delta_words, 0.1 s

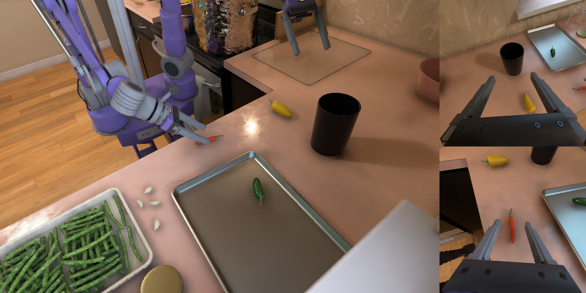R -93 532 596, 72 68 13, 18 0 -98, 55. L 225 340 707, 21 64 -74, -96 0 -27, 80. Camera 570, -6 70 71, 100 8 0

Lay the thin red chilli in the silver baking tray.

R right 1 down 5 away 1 L right 0
